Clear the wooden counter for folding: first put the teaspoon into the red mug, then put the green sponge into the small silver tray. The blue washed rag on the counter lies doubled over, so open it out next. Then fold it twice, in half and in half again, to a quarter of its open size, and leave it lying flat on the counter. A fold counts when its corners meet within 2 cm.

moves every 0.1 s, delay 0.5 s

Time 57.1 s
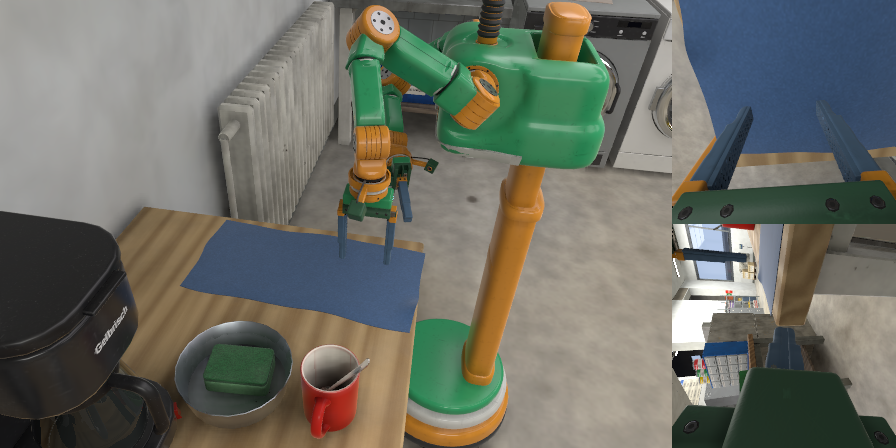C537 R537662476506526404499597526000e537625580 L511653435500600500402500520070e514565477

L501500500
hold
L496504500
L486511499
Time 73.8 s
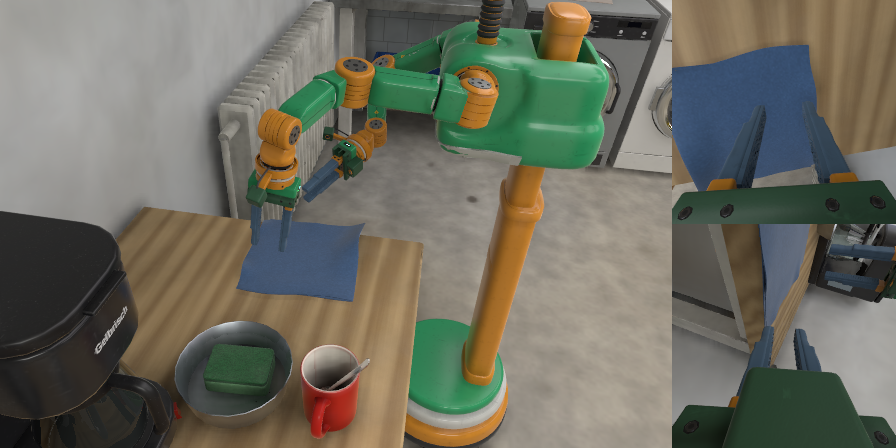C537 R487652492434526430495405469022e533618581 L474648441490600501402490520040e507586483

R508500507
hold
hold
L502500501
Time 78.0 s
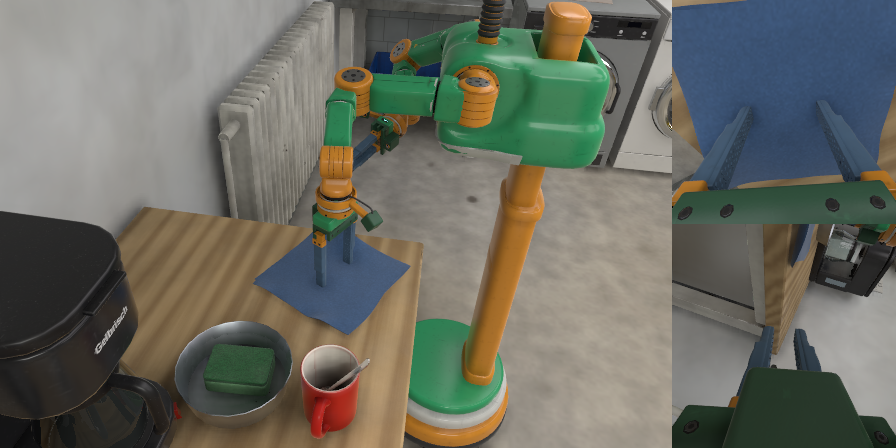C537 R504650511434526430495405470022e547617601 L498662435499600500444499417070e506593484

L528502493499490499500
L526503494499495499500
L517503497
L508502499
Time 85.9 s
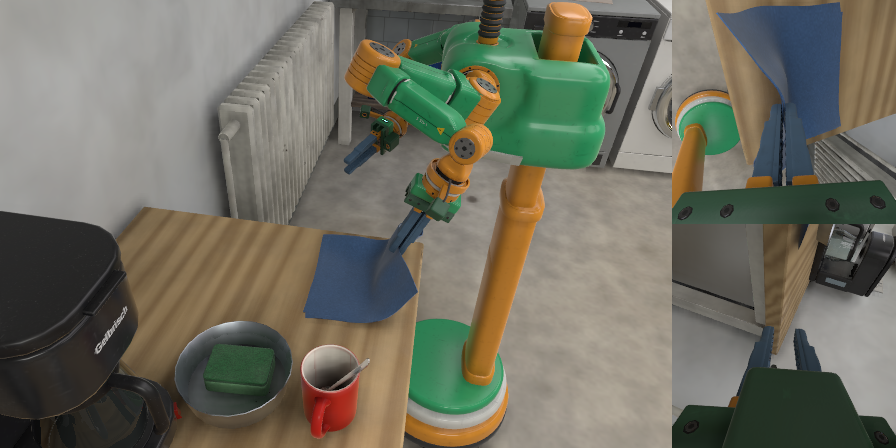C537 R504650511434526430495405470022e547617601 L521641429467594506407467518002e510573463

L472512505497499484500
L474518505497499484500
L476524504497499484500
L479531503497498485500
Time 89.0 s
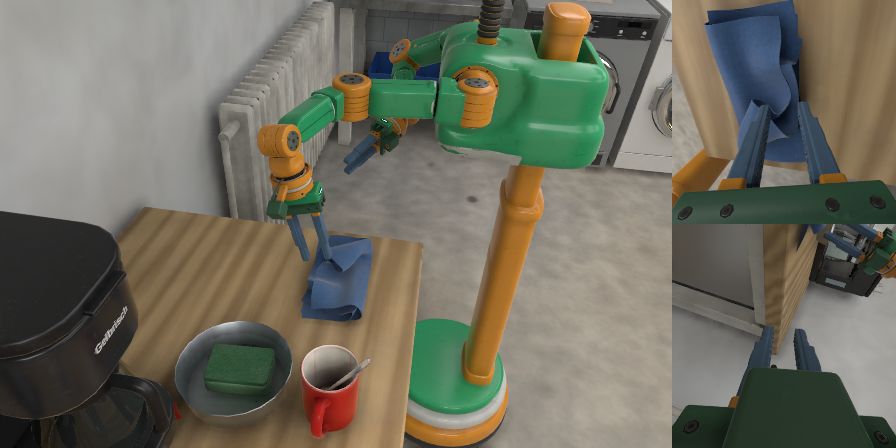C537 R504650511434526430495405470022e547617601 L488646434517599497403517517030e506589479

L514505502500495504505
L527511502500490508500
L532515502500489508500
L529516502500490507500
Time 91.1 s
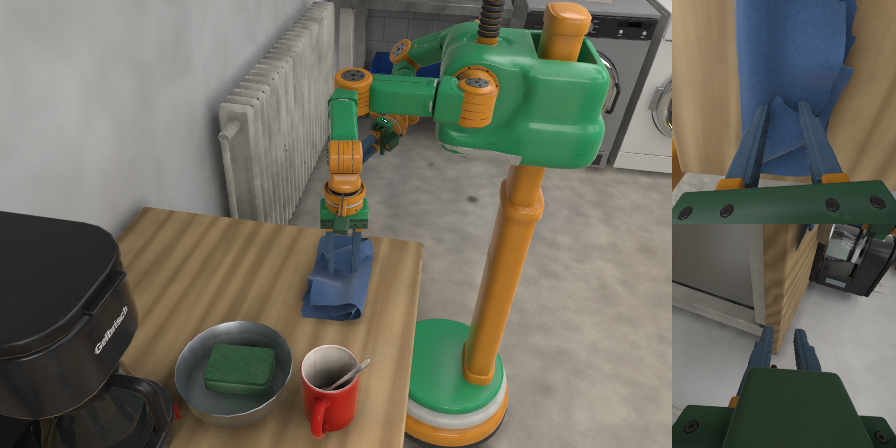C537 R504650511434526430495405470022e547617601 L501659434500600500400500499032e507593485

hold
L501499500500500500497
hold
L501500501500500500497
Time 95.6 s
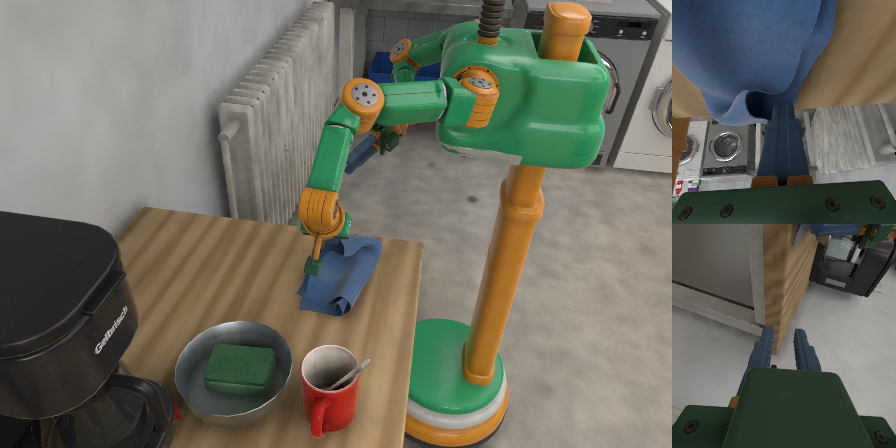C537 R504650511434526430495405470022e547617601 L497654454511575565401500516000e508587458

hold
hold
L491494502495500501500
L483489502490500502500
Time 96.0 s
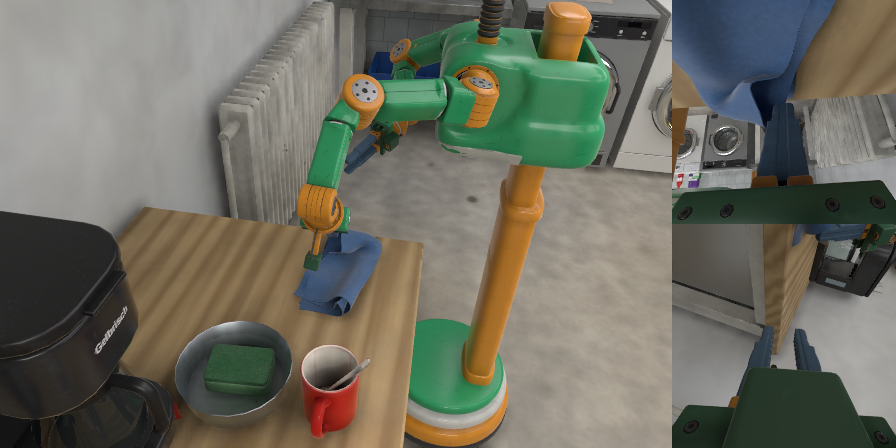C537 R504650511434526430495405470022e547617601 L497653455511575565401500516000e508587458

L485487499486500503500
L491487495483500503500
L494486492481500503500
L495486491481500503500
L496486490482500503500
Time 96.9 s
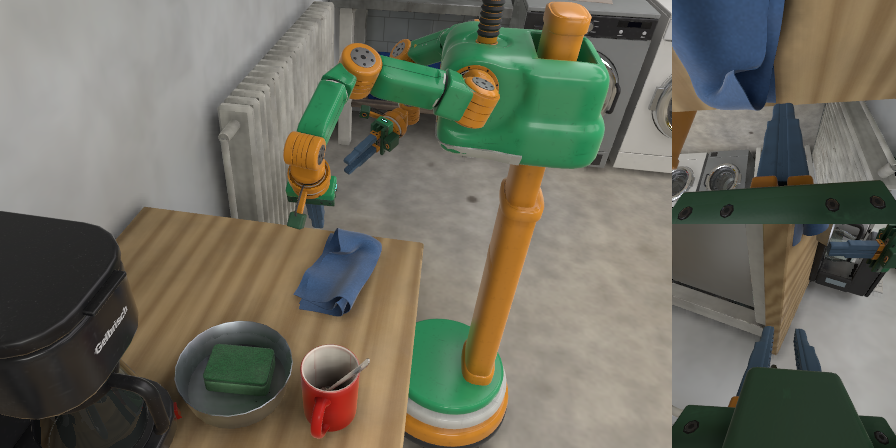C537 R504650511434526430495405470022e547617601 L489644451505594533401499516000e508577475

hold
hold
hold
L506504500497498493528
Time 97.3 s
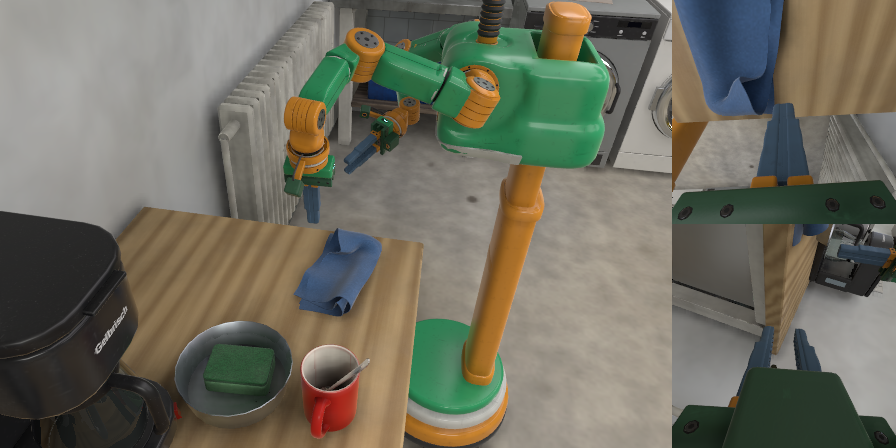C537 R504650511434526430495405470022e547617601 L488641449503598520401500516000e509575482

L511508499493495487500
L512509499492494484500
L512508499492494484500
L513508499492494484500
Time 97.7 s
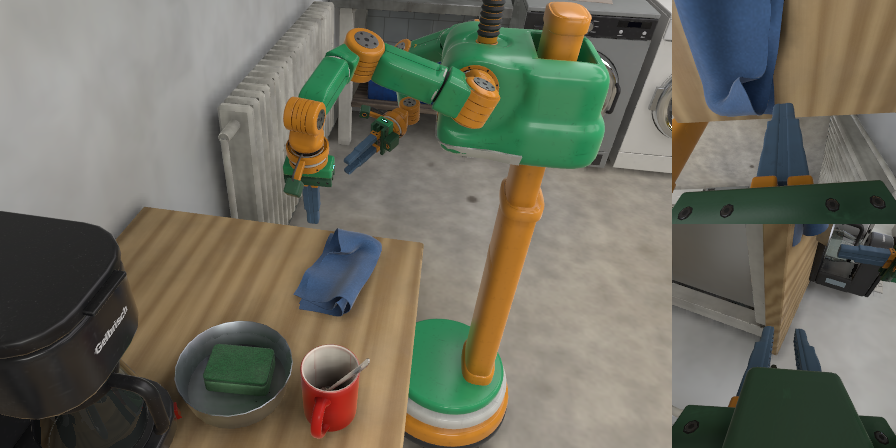C537 R504650511434526430495405470022e547617601 L488642449505598520401501516000e509575482

L513508499493494484500
L514511499493495485500
L514513500494495488500
L513515501496497493500
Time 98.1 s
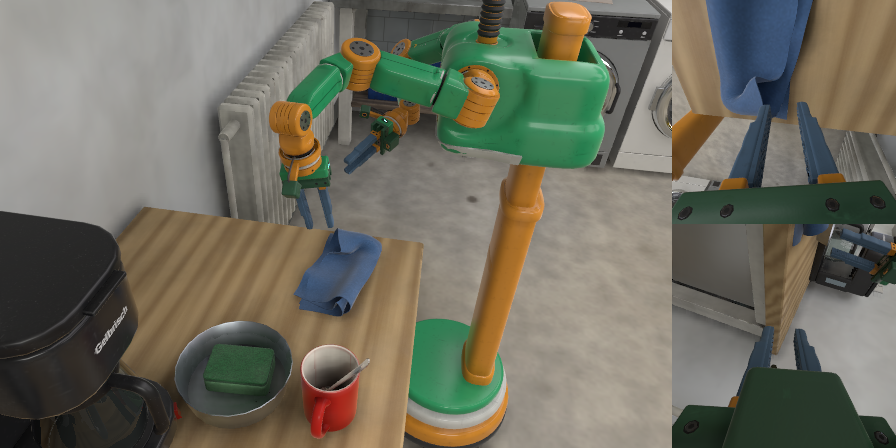C537 R504650511434526430495405470022e547617601 L492645449524597510403523507028e508582483

L511515501
L510515501500500500500
L509514501
L506509501500500500500
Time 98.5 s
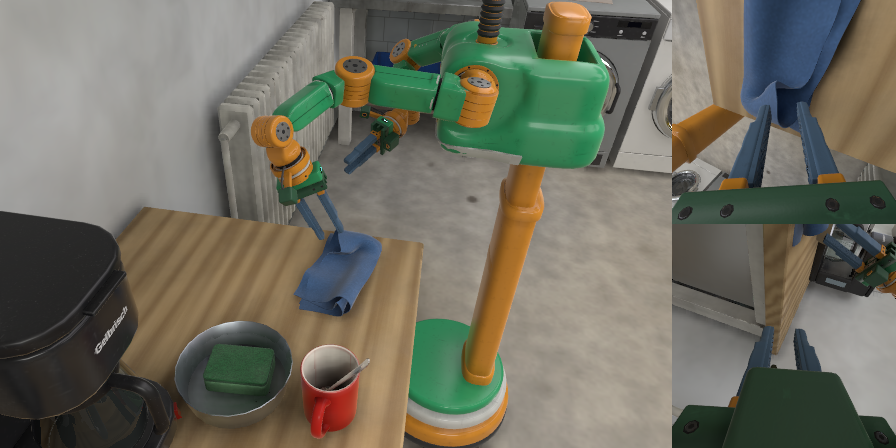C537 R504650511434526430495405470022e547617601 L498651448546589503411546495028e506589482

hold
hold
L501499500
hold
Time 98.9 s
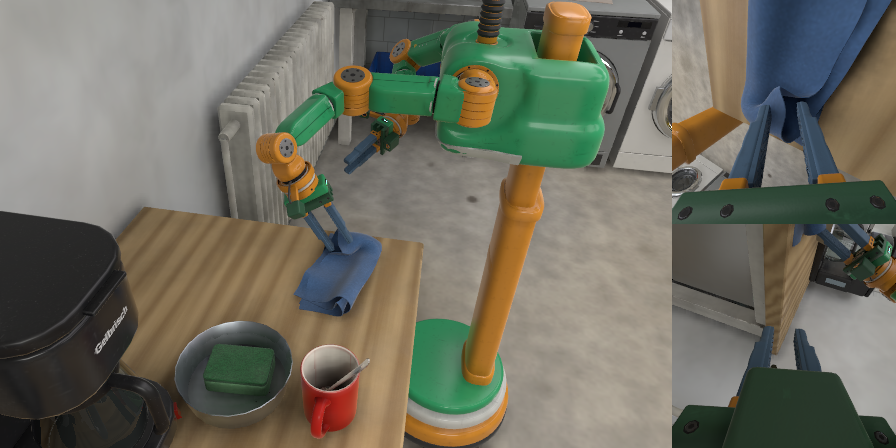C537 R504650511434526430495405470022e547617601 L502657448547588503412547494028e506593484

hold
hold
L503501501500500500472
L504501501
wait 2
L501500500
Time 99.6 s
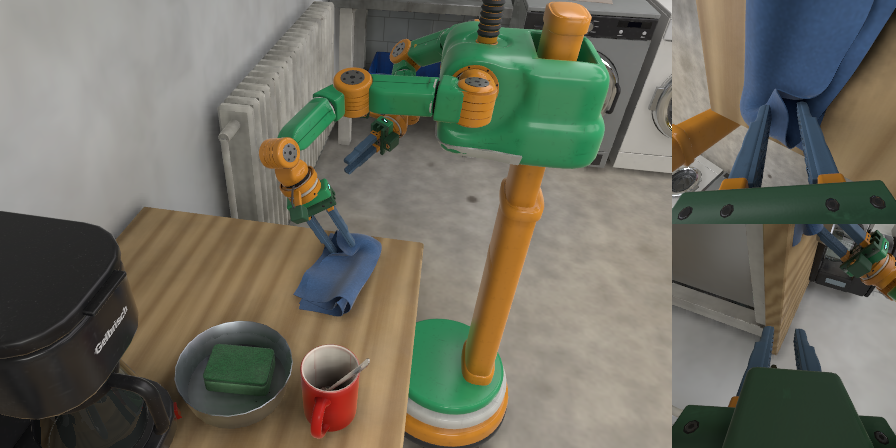C537 R504650511434526430495405470022e547617601 L502658448547588502412547494028e506594484

hold
hold
hold
L500497503497494503500
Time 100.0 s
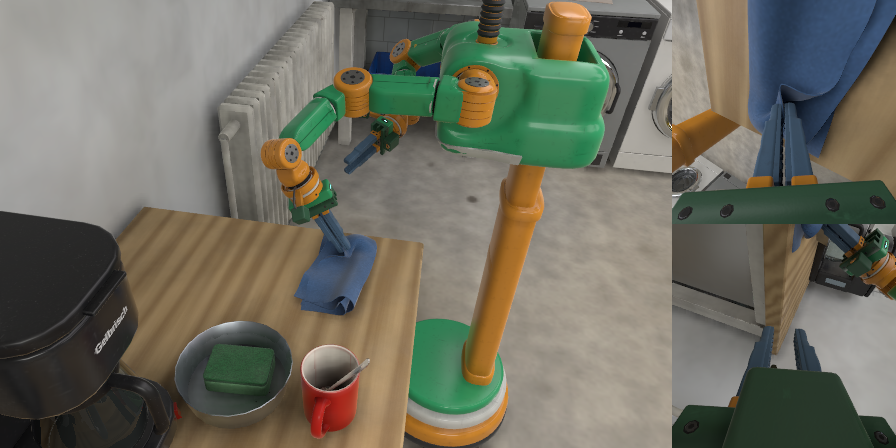C537 R504650511434526430495405470022e547617601 L503658448547588503412547494002e507594485

L498494505495487507500
L498493505494485508500
L498493505493485507500
L498494505493485507500
L498495505494484506500
L498495504495484505500
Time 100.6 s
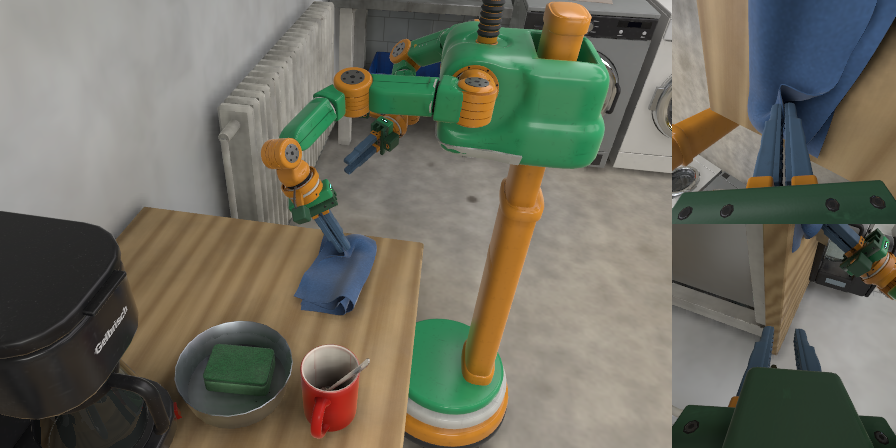C537 R504650511434526430495405470022e547617601 L502657449544590503411544488002e507592487

L498496504495484504500
L499497504495483504500
L499498504495483503500
L499498504495482502500
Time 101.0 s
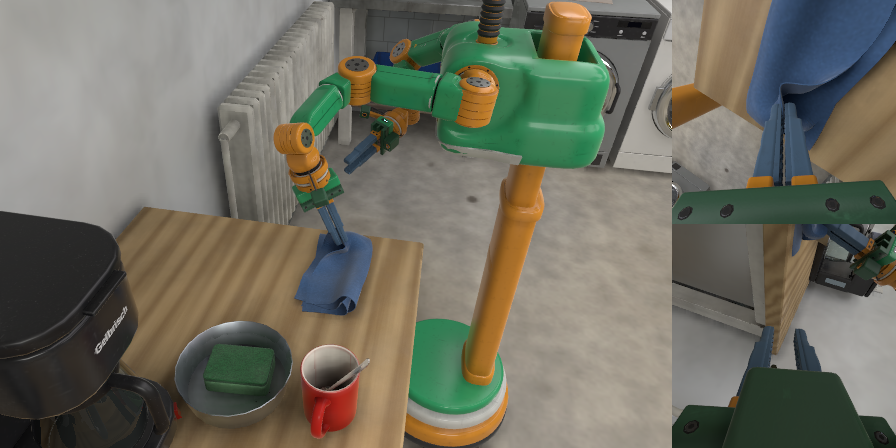C537 R504650511434526430495405470022e547617601 L500654451531595502413529460002e509590492

L499498504496482501500
L500499504496483502500
L500499504496483502500e502498504
L499499504496483501500e501496501
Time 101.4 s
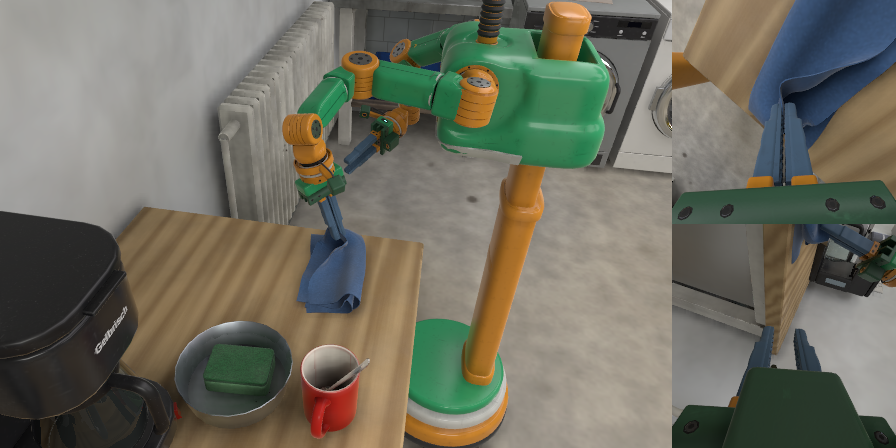C537 R504650511434526430495405470022e547617601 L499653453525597502423521440002e510589495

Re497498499 L499499503496482501500e501500502
L499499503496482502500
L500500503496482501500
L500500503496482501500
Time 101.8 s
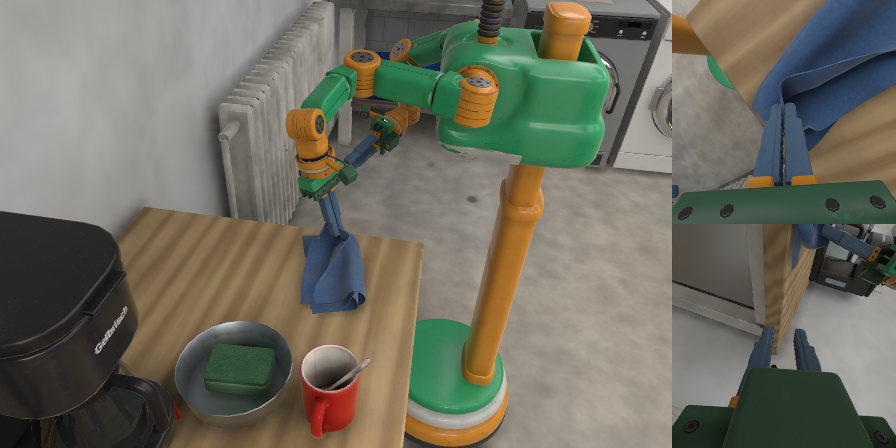C537 R504650511434526430495405470022e547617601 L499653454522598502440514421002e511589497

L500500503496483501500
L500501503496483501500e501495501
L500501503496483501500e502485500
L500501503496483501500e503484501
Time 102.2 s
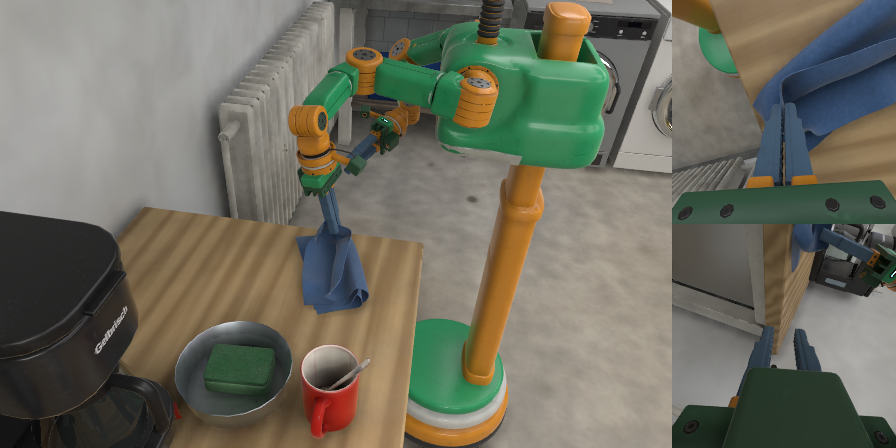C537 R504650511434526430495405470022e546617600 L498652456519598501467508406002e512589499

L500501503496482500500e502488500
L500501503496482500500e501492499
L500501502496483500500e502492500
L500501502496483500500e501494499
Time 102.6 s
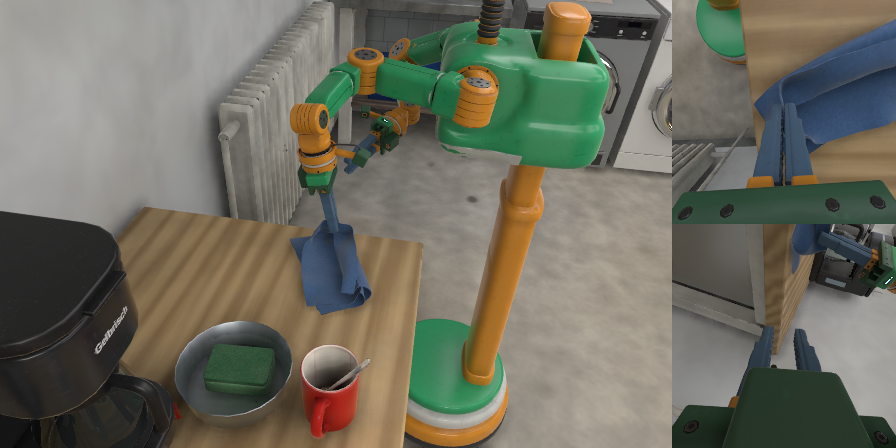C537 R504650511434526430495405470022e546617600 L497653457518598500489502401002e513586500

L501501502496483500500e501496500
L501502502496482500500e501496500
L501502502496482500500
L500502503496482500500e501498500
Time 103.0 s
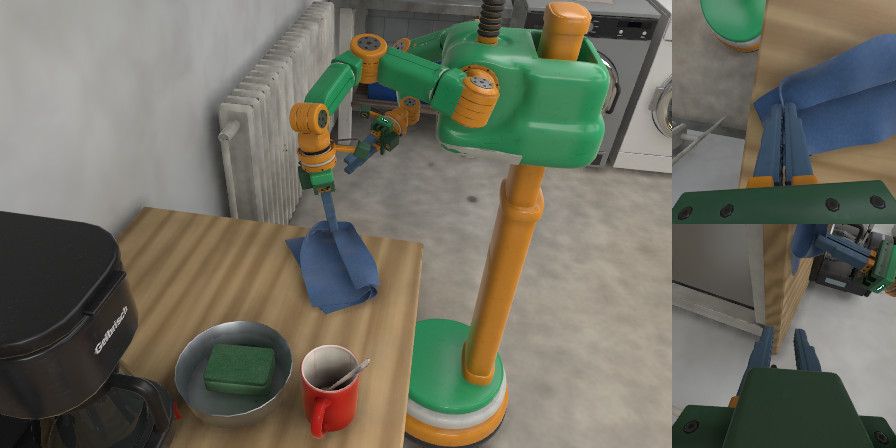C537 R504650511434526430495405470022e546617600 L497653458518598498516496401002e514582500

L500502503496483500500
L501501502496483500500e500498499
L501501501496484500500
L501501501497490500500
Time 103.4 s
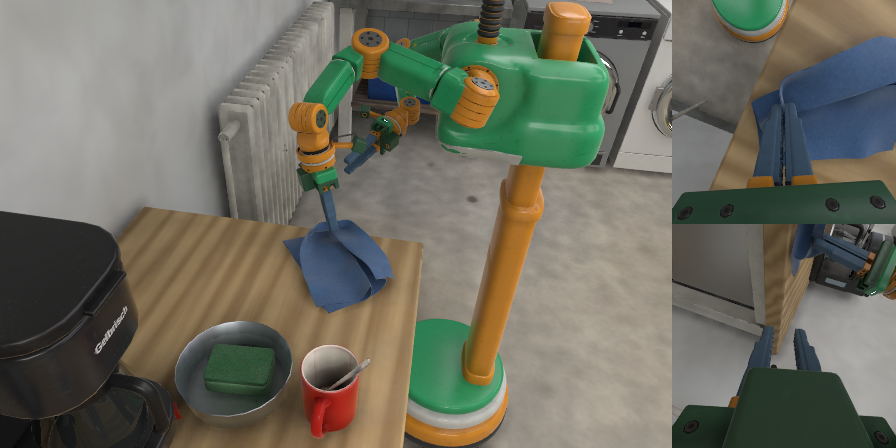C537 R504650511434526430495405470022e546617600 L497654459519598497544489411002e514581500

L501501501499496500500
hold
hold
hold
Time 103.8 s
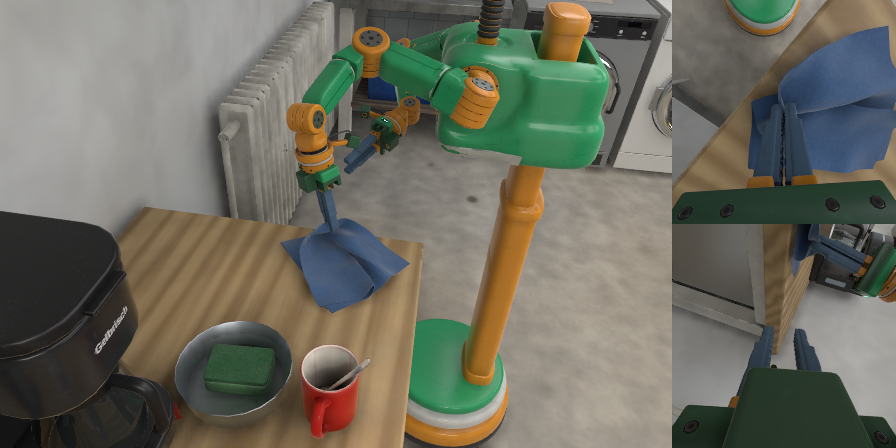C537 R504650511434526430495405470022e546617601 L497655460520598496565483426002e514580500

hold
L501500499
hold
hold
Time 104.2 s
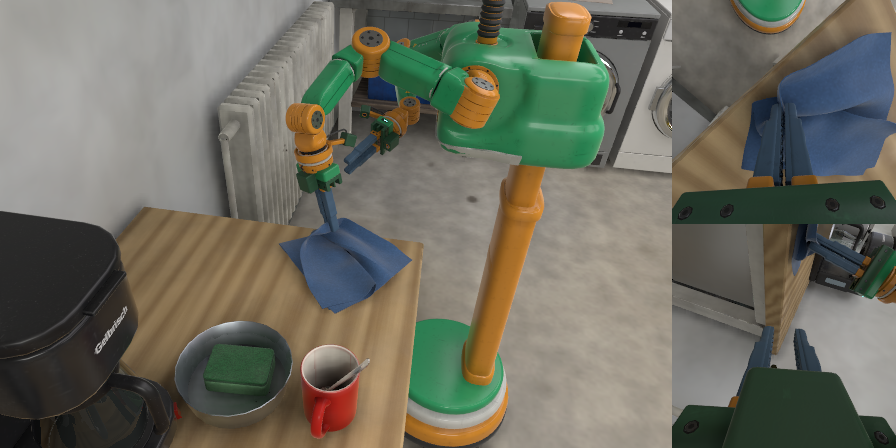C537 R504650511434526430495405470022e546617600 L497655460520598495567483428002e514580500

hold
L505496502504495504500e501490496
L508493504509491507500
L509492505510490508500
L509492505510490508500
L509492506510489507500
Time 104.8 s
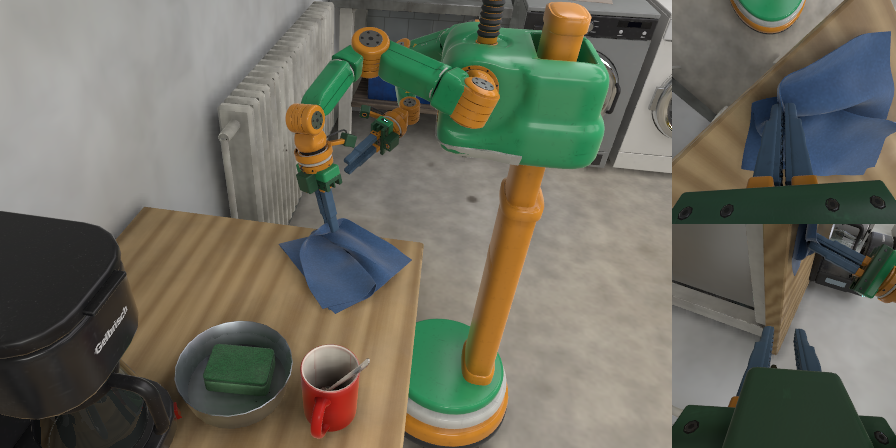C537 R504650511434526430495405470022e546617601 L496655460520598495567483428002e514580500

L510494506510488506500
L511496507510487504500
L512498507509486502500
L513501508507486499500
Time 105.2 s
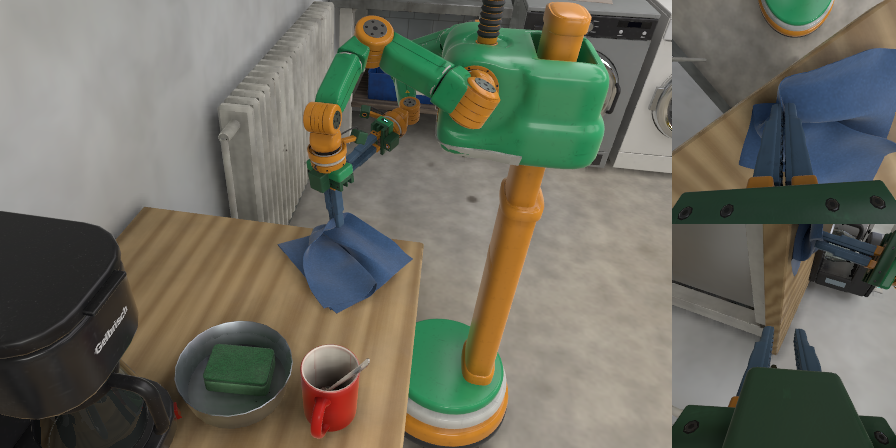C537 R504650511434526430495405470022e546617601 L500651462506599514579504439002e515573497

L513503509507485497500
L514505509506485496500
L514506509506485496500
L514506509506485495500e497500493
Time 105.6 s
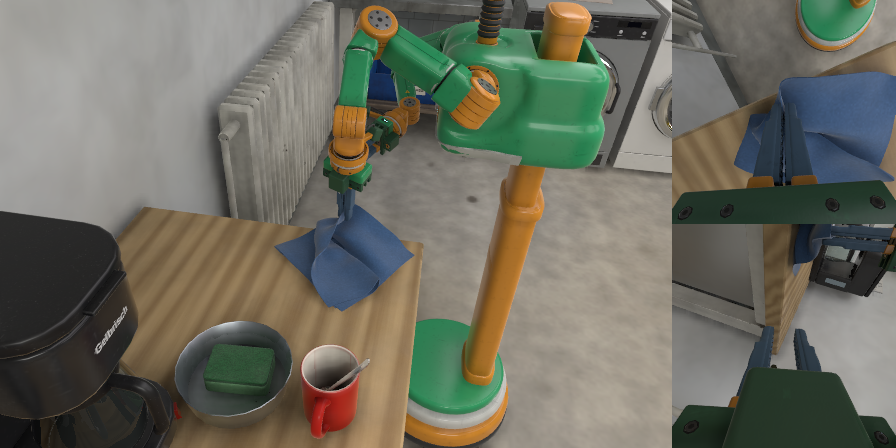C537 R504650511434526430495405470022e546617601 L504650465496596527589516457002e515569493

L514506509506485495500
L513506509505485495500
L513506509505486495500
L508503505503491497500
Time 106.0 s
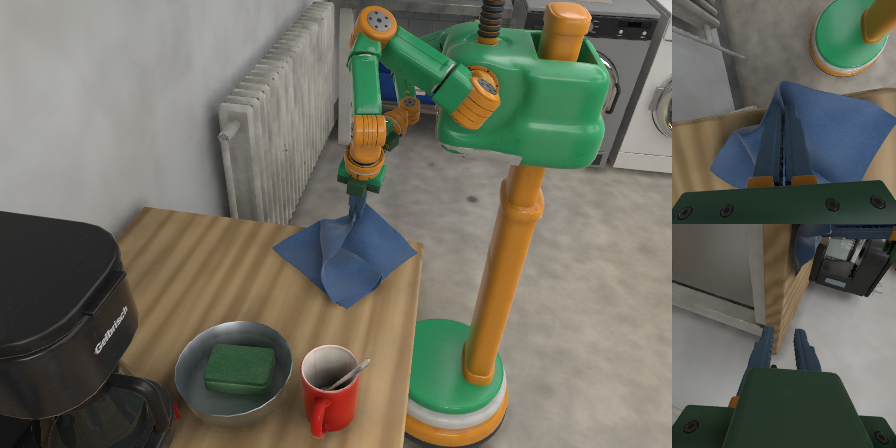C537 R504650511434526430495405470022e546617601 L509652468494594534596514477002e514569491

hold
L501500500
hold
hold
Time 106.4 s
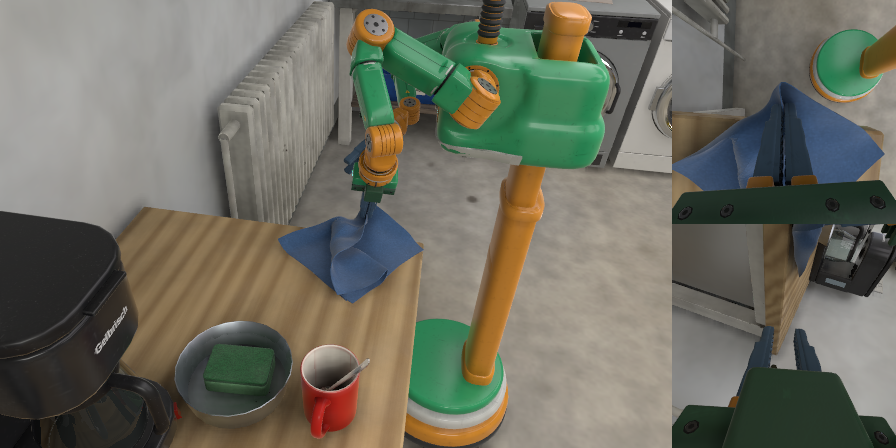C537 R504650511434526430495405470022e546617600 L515655472492591540600508500002e513570488

L501500500500500500526
hold
hold
hold
L501498500
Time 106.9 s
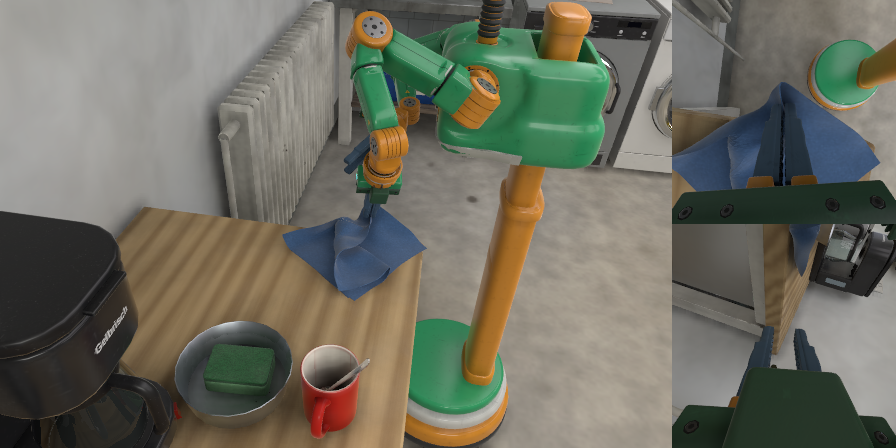C537 R504650511434526430495405470022e546617600 L515655472492591541600507502002e513570487

L502487494
L503476487500501500500
L500475483497507501500
L496480480494513502500
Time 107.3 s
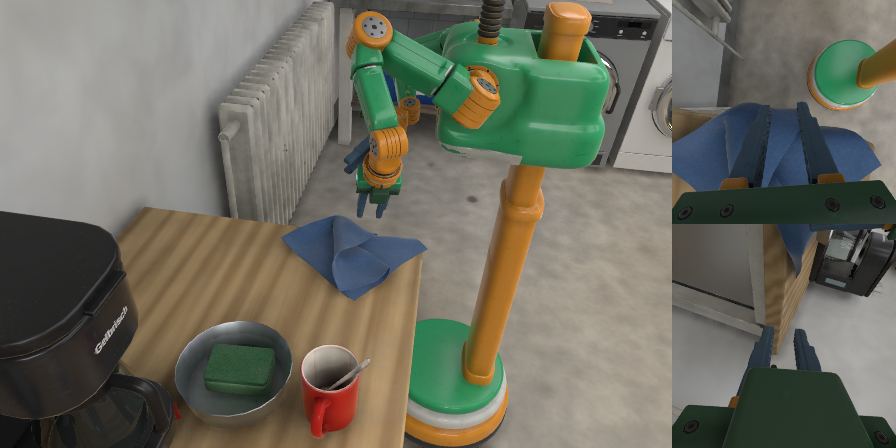C537 R504650511434526430495405470022e546617600 L515655472492591541600507502028e513570487

L493487481492516502500
L492493483492517502500
L492495483492517502500
L492495483491517503500e502498502
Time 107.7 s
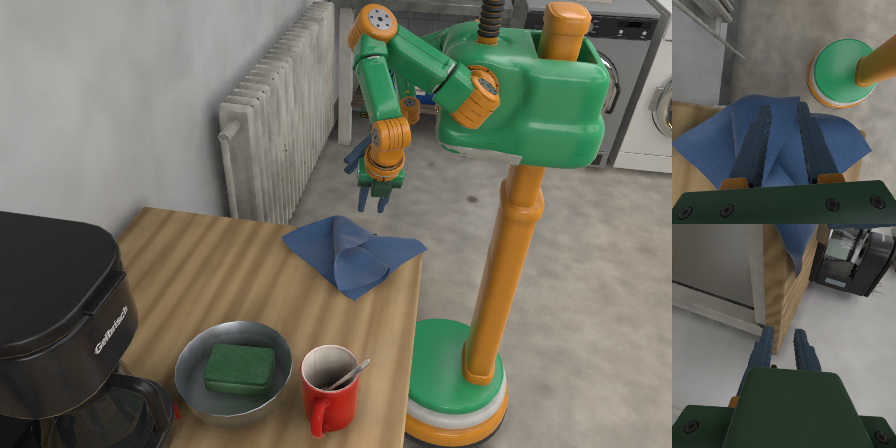C537 R504650511434526430495405470022e546617601 L515646466494592538600508496028e515565486

L492496483491517503500e503497502
L492496484492517503500
L492495484492517503500
L491495484491517503500
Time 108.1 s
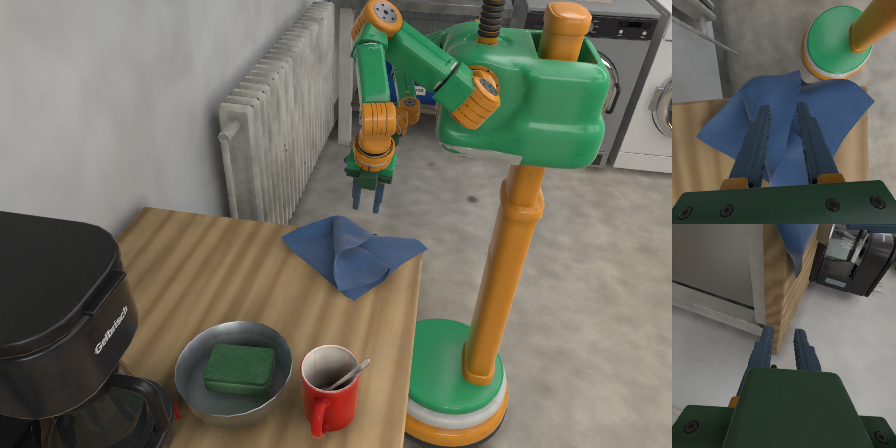C537 R504650511434526430495405470022e546617600 L511642458500596528595509470028e516565487

L491496484491516502500
L491495484491517502500
L491495483491517503500
L492495484492519503500
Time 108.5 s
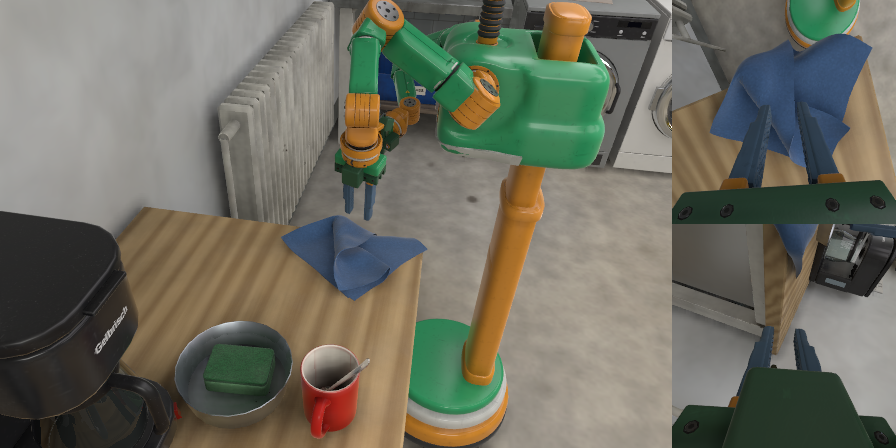C537 R504650511434526430495405470022e546617601 L507640451502599516583507445028e517564488

L496497491495530502500
L499499498498541501500e506490496
L501500501500547501500
L501499501500548500500
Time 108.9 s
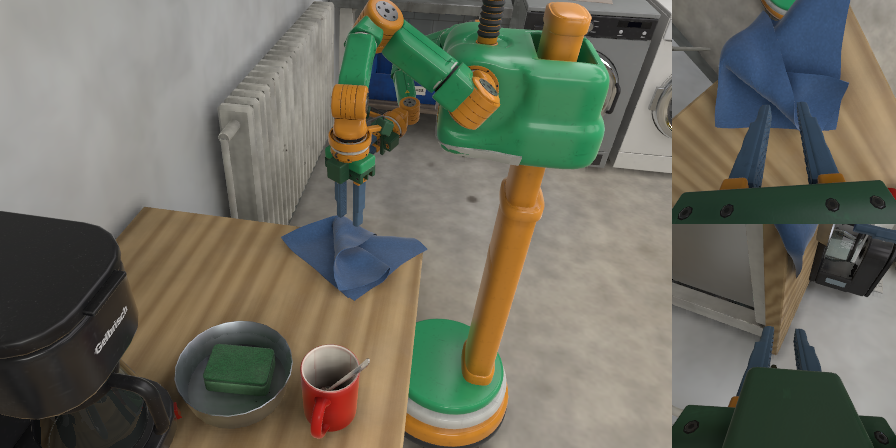C537 R504650511434526430495405470022e546617601 L503639445501600504569502427028e517564489

L501499500500548500500
L501500500500548500500e507489492
L501500501500548500500
L501499501500548500500
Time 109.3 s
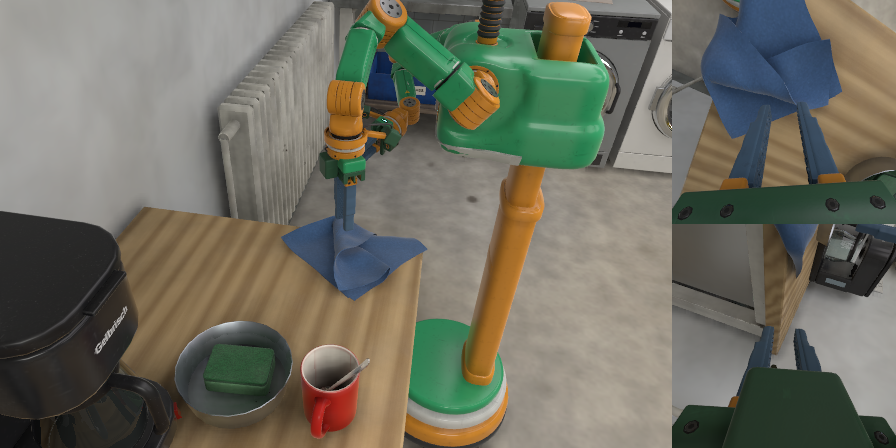C537 R504650511434526430495405470022e546617601 L502638442500600500520500402028e519561487

L501500500500548500500e508489490
L501500500500548500500
L501499501500547501500
L501499501500545501500
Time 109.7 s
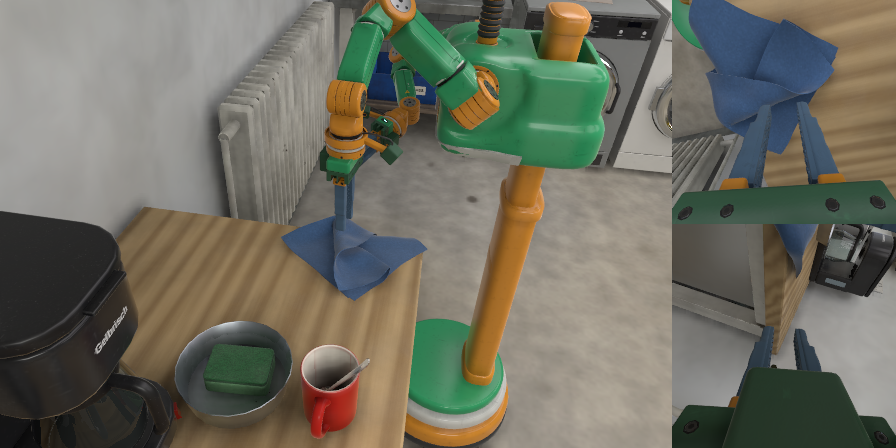C537 R504650511434526430495405470022e546617601 L502638442500600500442500419028e522556484

L501500501500529500500
hold
hold
hold
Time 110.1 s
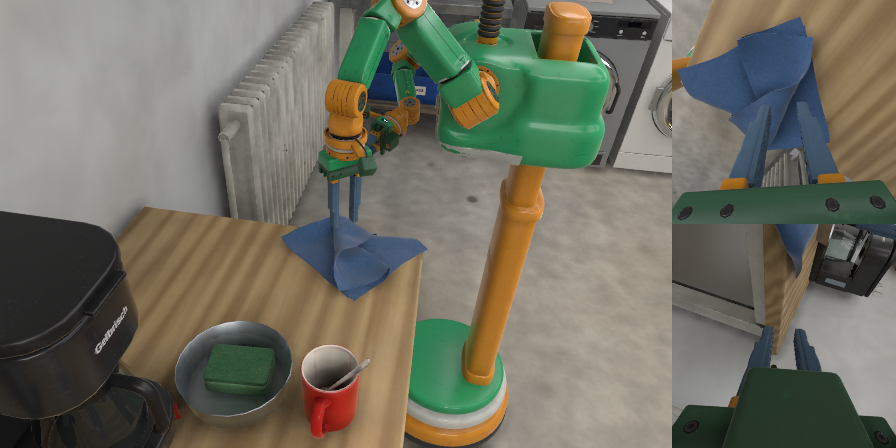C537 R504650511434526430495405470022e546617601 L502638442500600500403500478028e525552479

hold
hold
L502499501
hold
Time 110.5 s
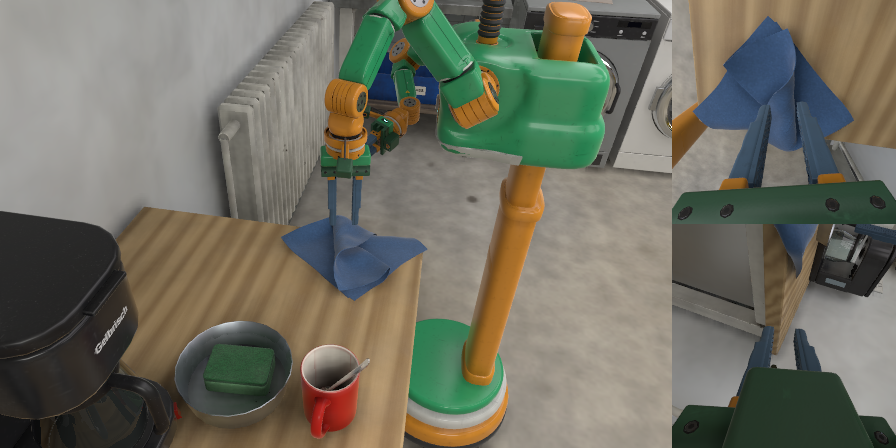C537 R504650511434526430495405470022e546617600 L502638442500600500400500494028e526551478

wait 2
L497507496500503494500
L494513491500505487500
L492516489499505484500
L493516489499505484500
L494515489500506485500
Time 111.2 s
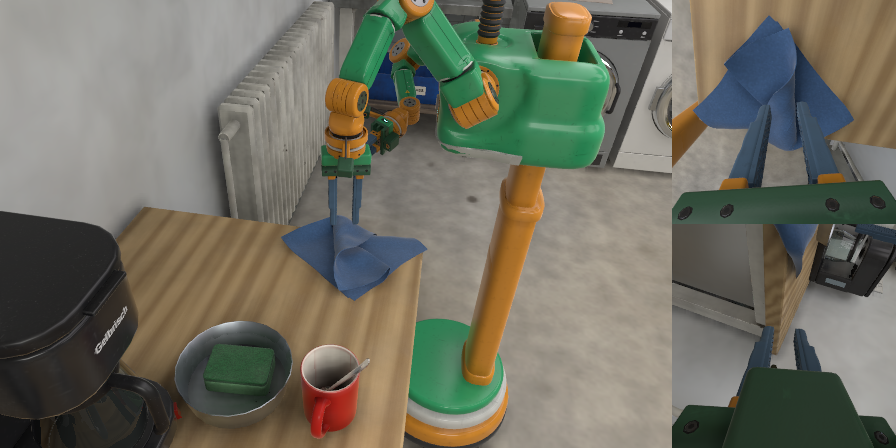C537 R504650511434526430495405470022e546617600 L502638442500600500400500494028e526551478

L494515489500506486500
L498517491499504488500
L501519493499503491500e489534494
L504518496499502495500e493525500
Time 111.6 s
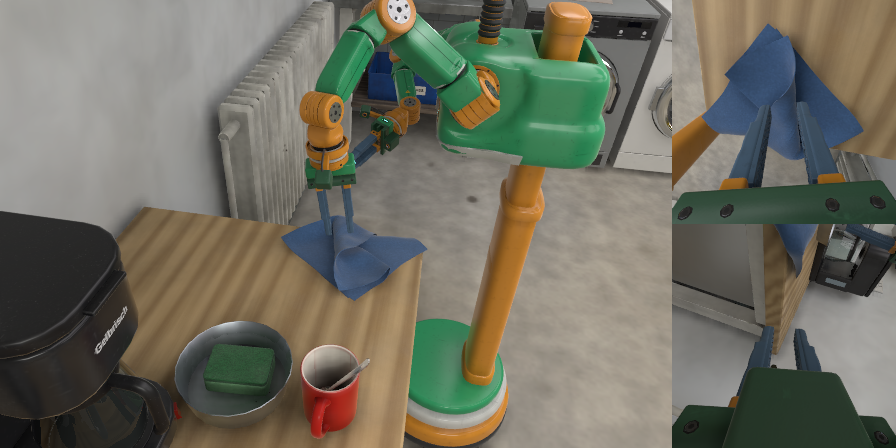C537 R504650511434526430495405470022e546617601 L498644438523597499403523501028e515563474

L507515499e496513503
L508514500500500501500
L507513500
L505508500
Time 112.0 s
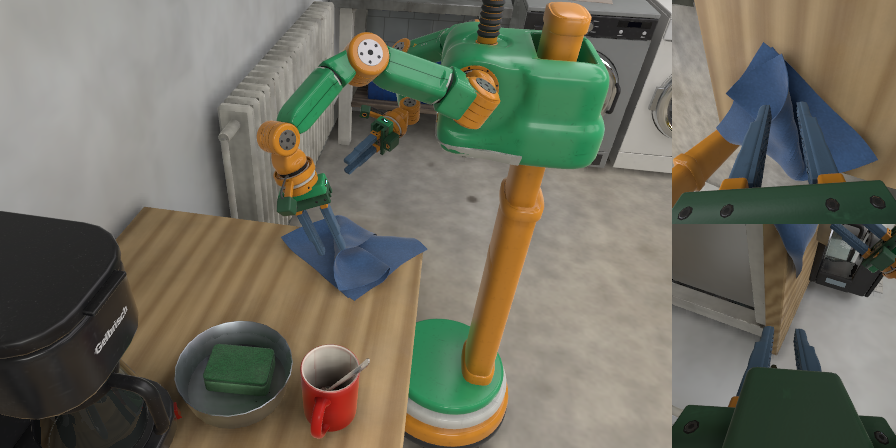C537 R504650511434526430495405470022e546617601 L497650435540592497409540507028e508578468

hold
hold
hold
hold
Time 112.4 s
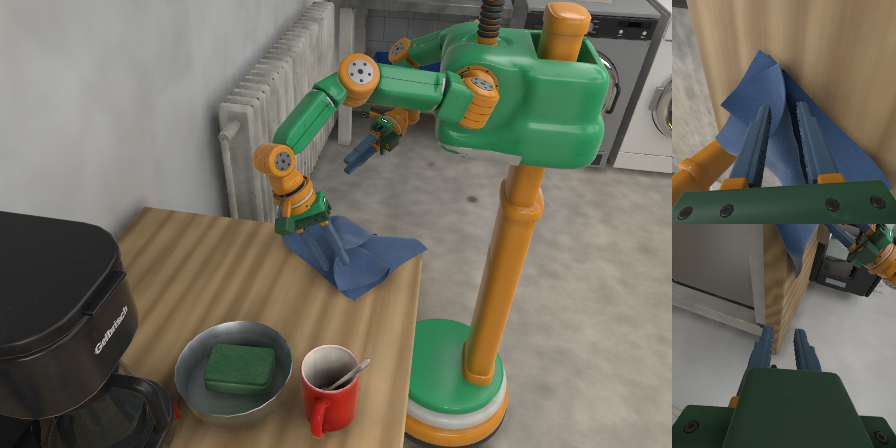C537 R504650511434526430495405470022e546617601 L499658434542591496410543508028e507582469

hold
L503500501500500500472
L504501501
L503501501
hold
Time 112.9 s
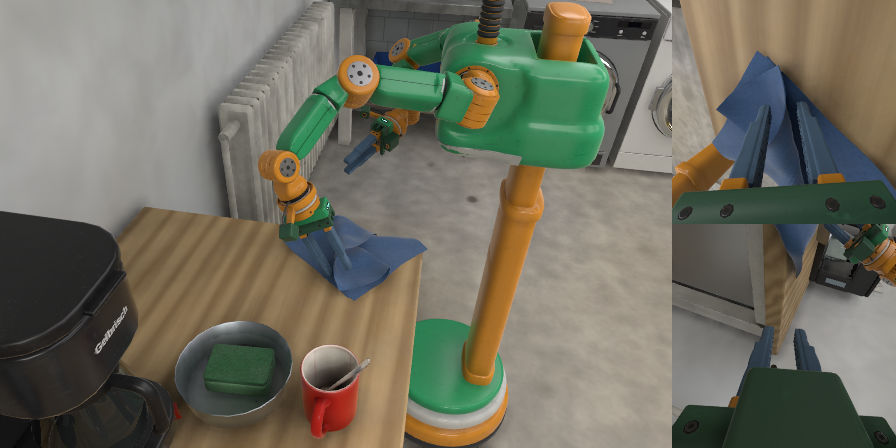C537 R504650511434526430495405470022e546617601 L500659433542591496410542508028e507583469

hold
hold
hold
hold
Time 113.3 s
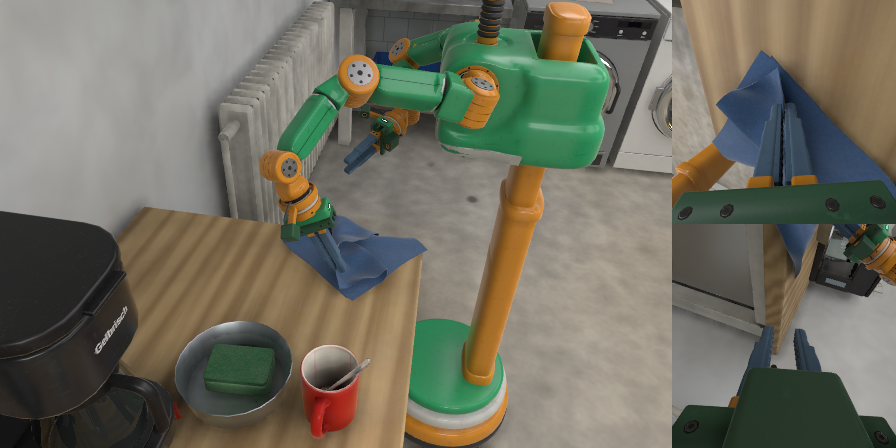C537 R504650511434526430495405470022e546617600 L500659434542591496410542508002e507582470

hold
L505490501499495505500
L509480503498490510500
L512475504498488511500
L514477506499488510500
L516482508502488510500
L519487510504489511500
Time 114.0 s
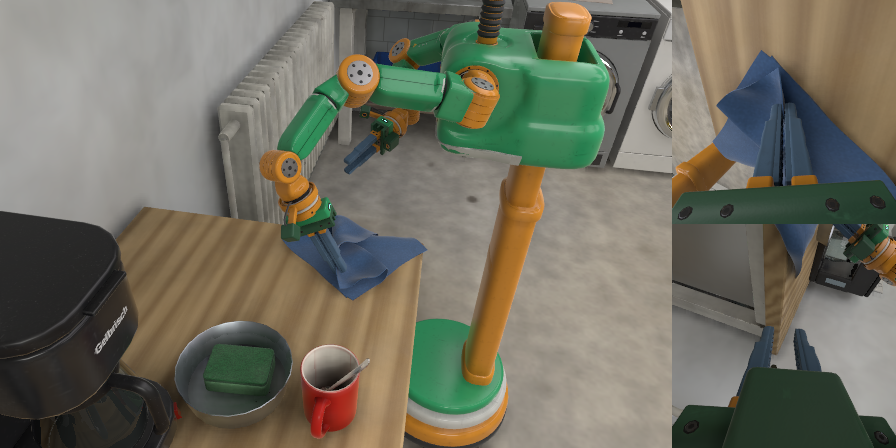C537 R504650511434526430495405470022e546617600 L501658434540592496408540506002e507580470

L521491511506490511500
L523492513507491511500
L523493514507491511500
L522494513507492511500
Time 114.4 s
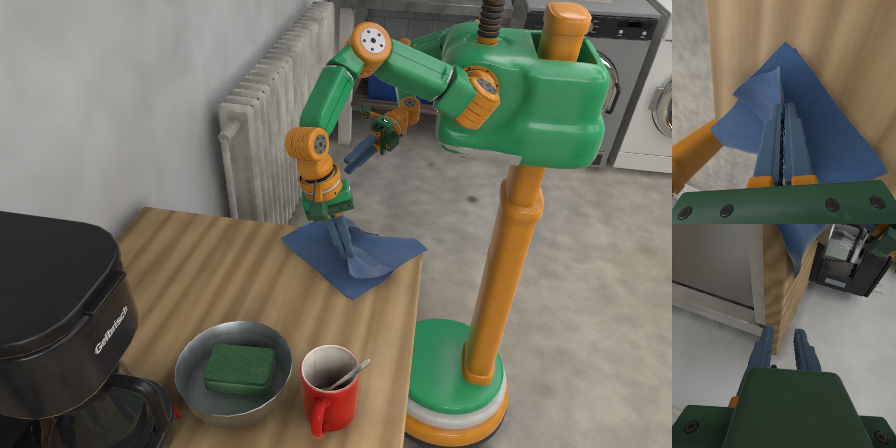C537 R504650511434526430495405470022e546617601 L506648436523597502403523488002e513565474

L514497509505495506500
L506499504e506495496
hold
hold
